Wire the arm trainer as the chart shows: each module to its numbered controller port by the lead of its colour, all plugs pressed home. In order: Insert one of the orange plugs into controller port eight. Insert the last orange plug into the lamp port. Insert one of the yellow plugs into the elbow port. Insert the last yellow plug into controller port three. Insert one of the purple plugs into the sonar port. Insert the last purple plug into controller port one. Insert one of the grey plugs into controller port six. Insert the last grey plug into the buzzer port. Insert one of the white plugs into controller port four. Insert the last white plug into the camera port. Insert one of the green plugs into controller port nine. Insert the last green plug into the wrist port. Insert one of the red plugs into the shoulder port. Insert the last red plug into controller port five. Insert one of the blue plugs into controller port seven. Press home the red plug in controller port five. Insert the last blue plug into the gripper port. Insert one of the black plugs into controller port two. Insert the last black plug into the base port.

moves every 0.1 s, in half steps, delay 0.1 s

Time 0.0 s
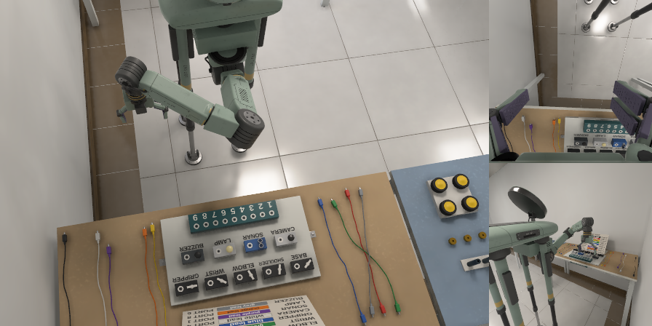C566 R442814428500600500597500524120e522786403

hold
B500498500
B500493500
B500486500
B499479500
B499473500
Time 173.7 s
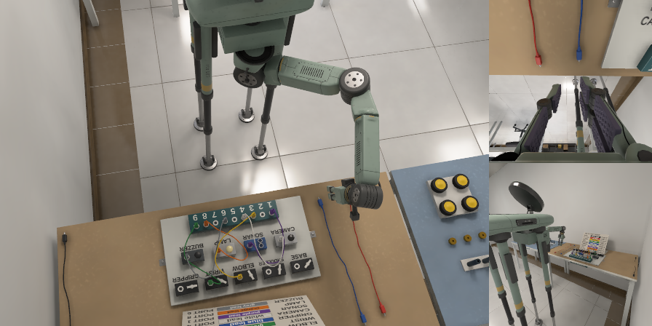C566 R607844377490590542402499479030e609783442

R569562524528500502500e482528447
R550562515524502502500e481538449
R535556509518502501500e484540455
R518538505510502499500
R508520501
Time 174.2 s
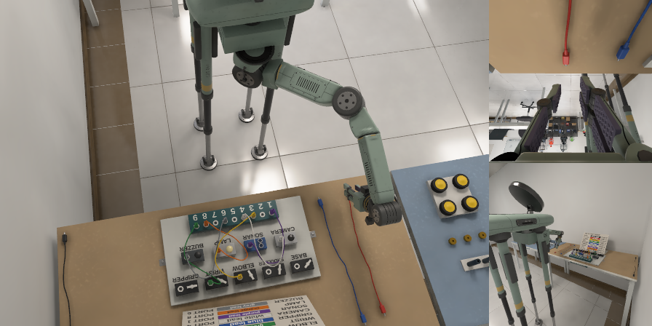C566 R624858383486578561402499479030e605791430

hold
R500502498
R500502498500500500500
hold
hold
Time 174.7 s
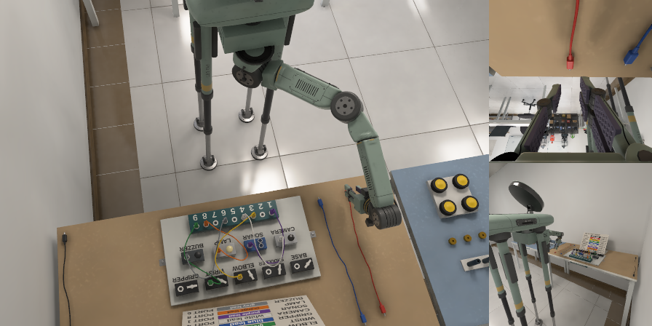C566 R625861383487577563402500480030e605793428

R500520500504502503500
R500540498507506505500
R500552498507506505500
R502550498506504503500
R502538500
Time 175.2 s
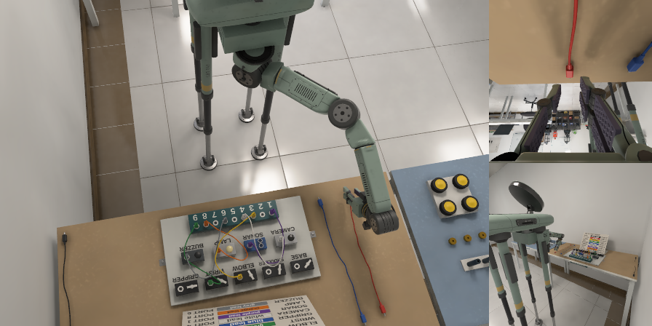C566 R625868383487574566402498483030e603799425

R500526500
R500514500
hold
hold
R500502500500500500470
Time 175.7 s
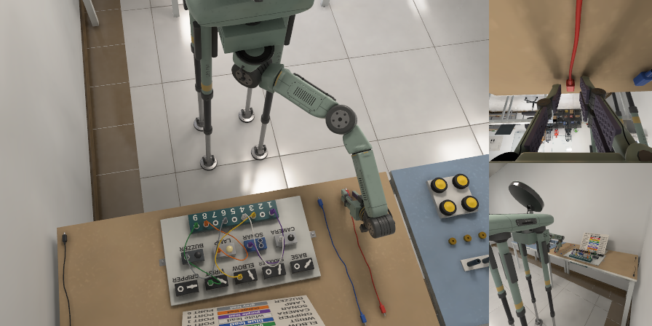C566 R625874383487573567401497483030e603803423

hold
hold
hold
hold
hold
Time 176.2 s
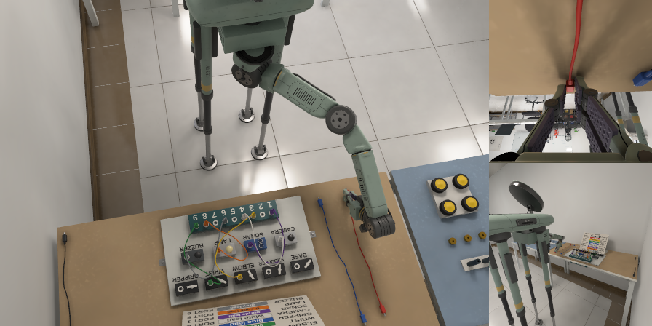C566 R625874383486573567401497483014e602803423

hold
hold
hold
hold
R500472502494500497500
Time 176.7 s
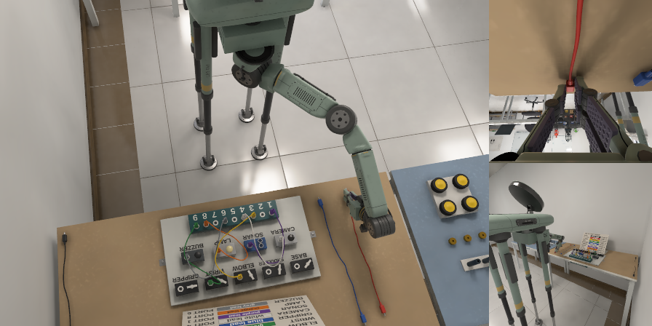C566 R625874383486573567401497483013e603803423

R499440504486500496500
R499410506475500494500
R499396508464498495500
R499386510456498494500
R498380512451498493500
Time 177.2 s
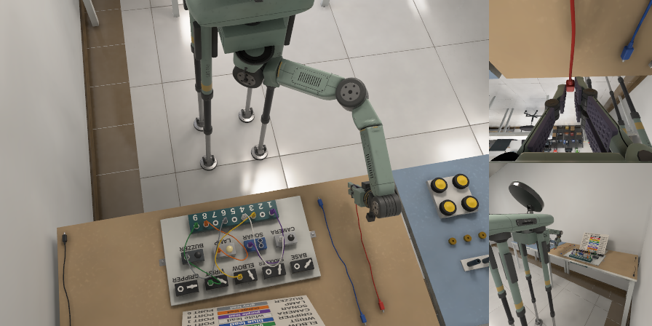C566 R625854384491586550401499484013e608786436

R496382512451498493500e513432629
R496382512449496492500e523480633
R498380512449496492500e520500628
R496382514451498491500e514510613
R488394512455498491500e506512596
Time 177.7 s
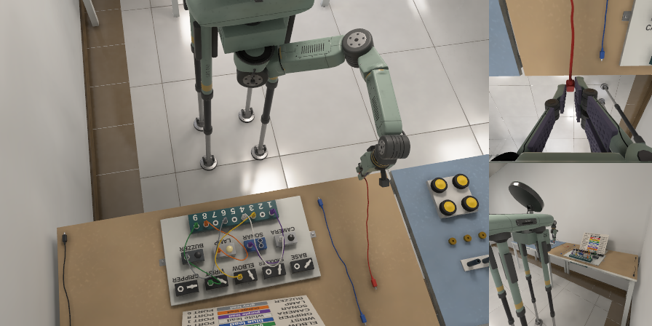C566 R624823387499600506402500482013e612771470

R484408512458498494500e506524580
R478426511464500495500e505524565
R472440510468500495500
R465450505472500496500
R462460500476500497500
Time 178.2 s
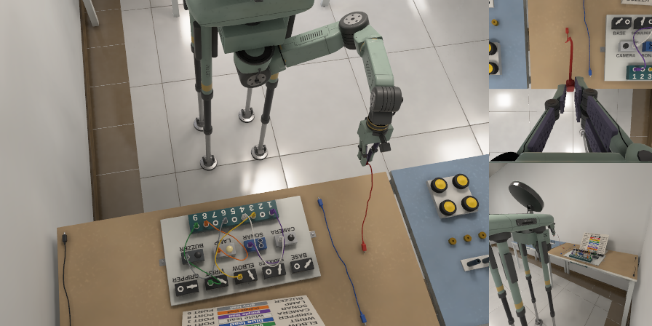C566 R618801390506596471402501481013e613775491

R454478485480500497500
R446498468484500498500
R435522448490500499500
R429538433492500501500
R422548424e512506431
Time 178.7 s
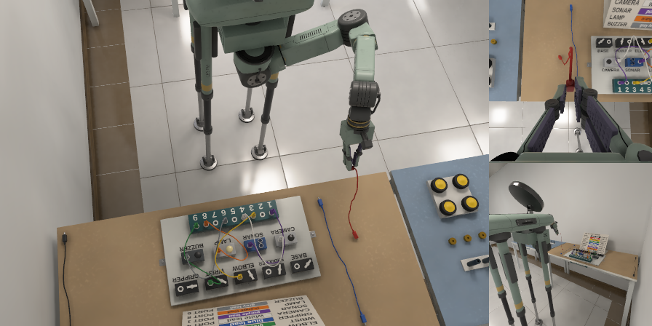C566 R603800382509590458402501481013e612775494

R421550422496500499500e519524414
R423552422496500499500e511518411
R421554422496500499500e501504413
R421552422496500499500e493498412
R421552422494500499500e487500407
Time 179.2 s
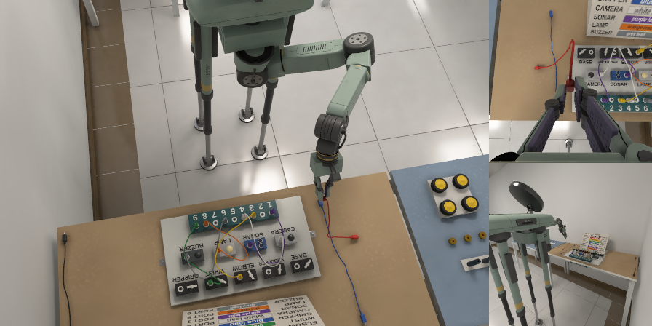C566 R583814362509589455402500481013e615777472

R423552422
R421552422496500499500
R423552422494500499500
R423556420492500499500
R427562422486500498500
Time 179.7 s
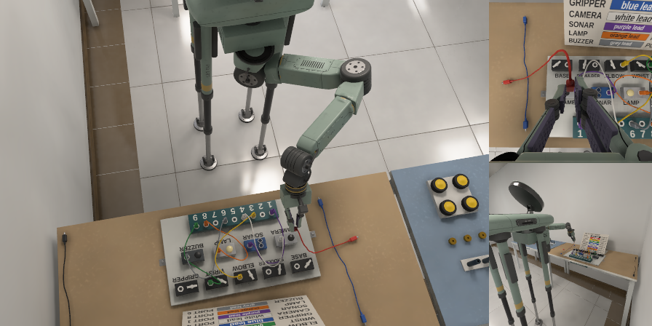C566 R562828341510587452402500481013e609777446

R432568425479500495500
R446572427471500494500
R459572433468502495500
R475562448472502496500
R488550460476500497500
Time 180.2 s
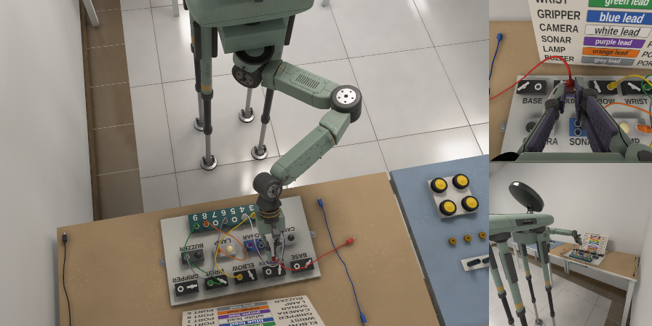C566 R547846322513575435402500481013e602786427

R496530475484500498500
R502514488492500497500
hold
R502502498
hold
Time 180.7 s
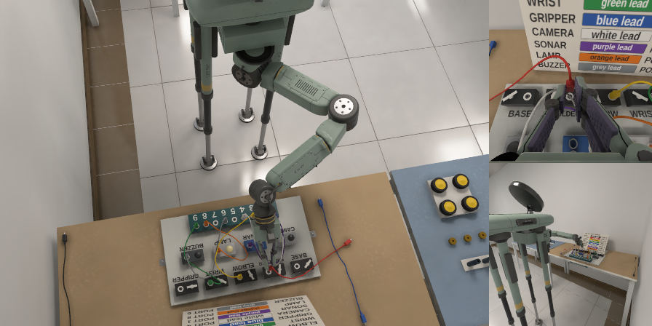C566 R546852318514568428402500481013e601793423

hold
hold
hold
R502500500
hold
R502500500
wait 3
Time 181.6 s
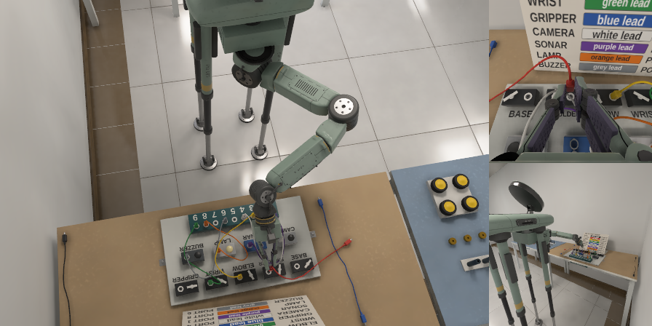C566 R546852317514568428402501481013e601793423

R500518500500500502500
R500536500499500504500
R502542500
R502536500
R500522500
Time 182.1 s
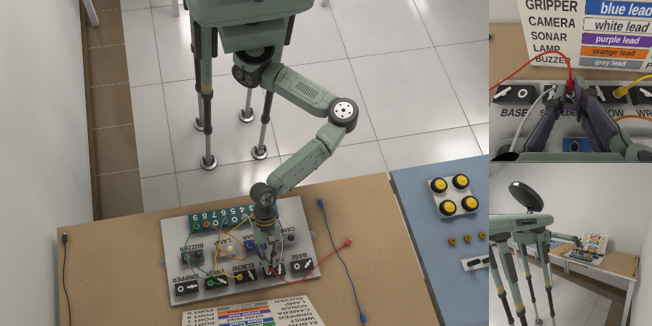C566 R546858317513568428402499481013e602797423

R498512500
hold
hold
hold
hold
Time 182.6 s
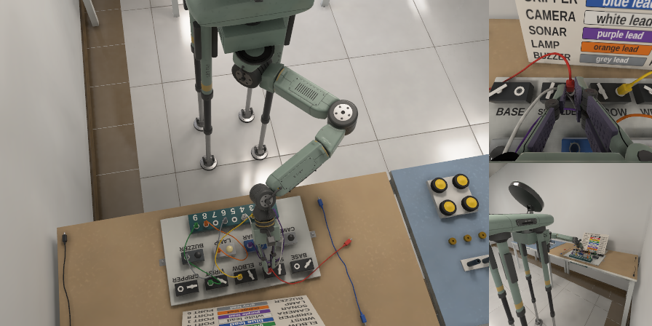C566 R546861317513568428402499481013e602799422

R500508500
R500516500
R500518500
R502518500502500500500
R502524498
R502526498504500501500
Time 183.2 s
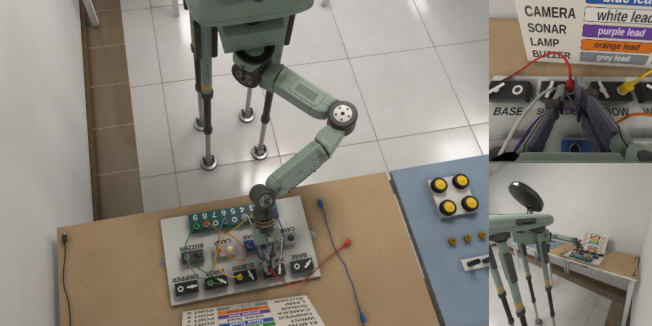C566 R546863318513568428402499481013e602801422

R502524498
hold
hold
R500508500502500500500
R500500500500500500510
R500498500500500500507
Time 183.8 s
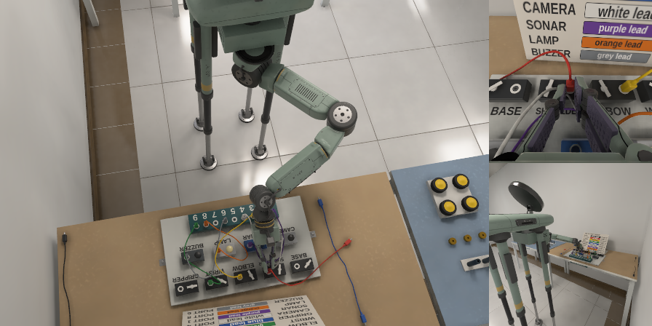C566 R546864318513568428402499481013e602802422

hold
hold
R499496504502500500500
R497478518504500501500e506476511
R495458536504500501500e509460520
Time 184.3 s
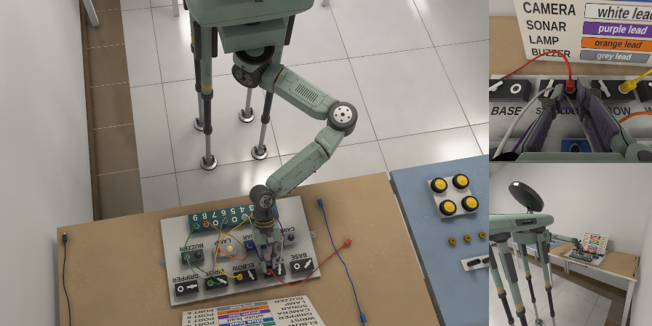C566 R546864318513568428402499481020e602802423

R495438548510502499500e510442528
R498428552517506496500e507428533
R511426550525512492500
R524428546532518489500
R541442534539524485500e502460527
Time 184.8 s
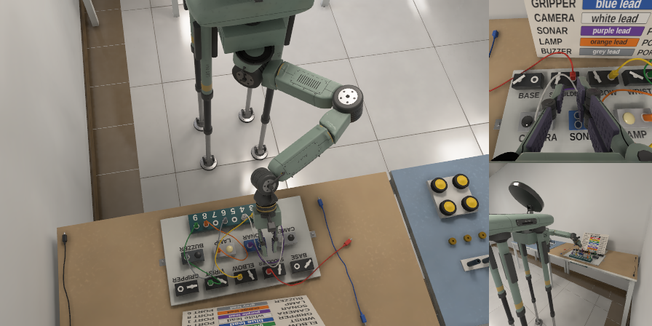C566 R546848330512576436401504486020e604786430

R561460525545528484500e506496513
R578482520549530483500e502504500
R591498515549530481510
R595508514547530481500
R597510514545530480500
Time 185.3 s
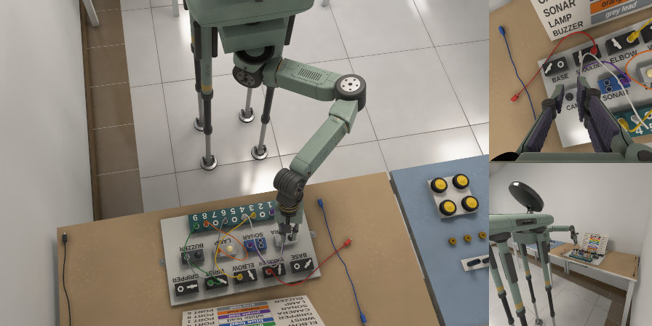C566 R563839337513593467403518515021e604781433

R603512515547530481500
R601510513547530481500
R601512513548530479500
R599512513546530478500
R595518514545530480500
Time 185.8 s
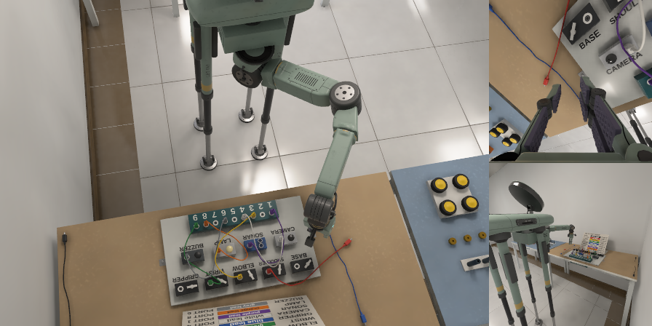C566 R589842341524597503416520550030e599781426

R593528514546530478500
R581540512544530478500
R569546512541528482500
R553544510535522485500
R540540506526518486500
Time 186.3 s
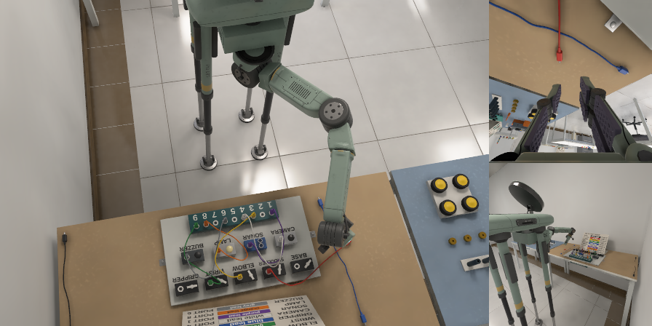C566 R612850344544584531435506576030e592787415

R522526503516512490500
R510514501507506495500
hold
hold
hold
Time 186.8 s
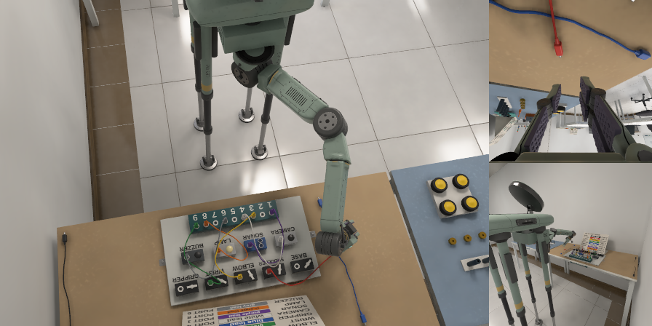C566 R617856345552577537442500582030e590791411

hold
R499518490497498504500
R499538480497496508500
R500552472496496512500
R500556470494496511500
